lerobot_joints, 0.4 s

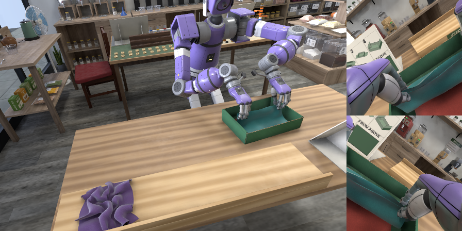R joints 64 19 -32 108 9 -87 35, 595 -102 78, 18 0 -98, 98 0 18, 0, tips 15 36 126, 22 51 126, 3 51 126, -13 47 121. L joints 114 38 -99 108 33 -69 86, 594 87 79, 18 0 -98, -98 0 -18, 0, tips 14 -37 125, 18 -52 126, 5 -50 126, -13 -47 122. Torso joints 380. Base. Camera 1267 -626 658, -79 22 -57, 31 95 -7
{"right_j1.pos": 64.3, "right_j2.pos": 19.0, "right_j3.pos": -32.0, "right_j4.pos": 108.3, "right_j5.pos": 8.5, "right_j6.pos": -86.6, "right_j7.pos": 35.4, "right_grip.pos": 0, "right_thumb_x.pos": 15.3, "right_thumb_y.pos": 36.5, "right_thumb_z.pos": 125.6, "right_index_x.pos": 21.9, "right_index_y.pos": 51.4, "right_index_z.pos": 126.0, "right_middle_x.pos": 2.6, "right_middle_y.pos": 50.6, "right_middle_z.pos": 126.3, "right_ring_x.pos": -12.8, "right_ring_y.pos": 47.4, "right_ring_z.pos": 121.2, "left_j1.pos": 114.2, "left_j2.pos": 37.5, "left_j3.pos": -99.3, "left_j4.pos": 107.7, "left_j5.pos": 33.0, "left_j6.pos": -69.0, "left_j7.pos": 85.7, "left_grip.pos": 0, "left_thumb_x.pos": 14.4, "left_thumb_y.pos": -36.9, "left_thumb_z.pos": 125.2, "left_index_x.pos": 18.3, "left_index_y.pos": -51.7, "left_index_z.pos": 125.9, "left_middle_x.pos": 4.6, "left_middle_y.pos": -49.8, "left_middle_z.pos": 125.6, "left_ring_x.pos": -12.6, "left_ring_y.pos": -47.1, "left_ring_z.pos": 122.1, "t1.pos": 379.7, "forward.pos": 0.0, "left.pos": 0.0, "turn_left.pos": 0.0}

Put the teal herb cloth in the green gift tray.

{"right_j1.pos": 61.4, "right_j2.pos": 19.6, "right_j3.pos": -32.5, "right_j4.pos": 109.5, "right_j5.pos": 8.8, "right_j6.pos": -87.4, "right_j7.pos": 36.1, "right_grip.pos": 0, "right_thumb_x.pos": 16.9, "right_thumb_y.pos": 58.8, "right_thumb_z.pos": 117.2, "right_index_x.pos": 19.5, "right_index_y.pos": 39.4, "right_index_z.pos": 121.1, "right_middle_x.pos": 4.1, "right_middle_y.pos": 42.5, "right_middle_z.pos": 122.2, "right_ring_x.pos": -12.8, "right_ring_y.pos": 47.2, "right_ring_z.pos": 121.1, "left_j1.pos": 112.0, "left_j2.pos": 38.0, "left_j3.pos": -99.9, "left_j4.pos": 109.0, "left_j5.pos": 33.2, "left_j6.pos": -69.6, "left_j7.pos": 86.4, "left_grip.pos": 0, "left_thumb_x.pos": 17.1, "left_thumb_y.pos": -58.9, "left_thumb_z.pos": 116.7, "left_index_x.pos": 19.3, "left_index_y.pos": -37.0, "left_index_z.pos": 120.2, "left_middle_x.pos": 4.6, "left_middle_y.pos": -44.2, "left_middle_z.pos": 122.8, "left_ring_x.pos": -12.3, "left_ring_y.pos": -47.6, "left_ring_z.pos": 122.0, "t1.pos": 380.5, "forward.pos": 0.0, "left.pos": -0.1, "turn_left.pos": 0.0}
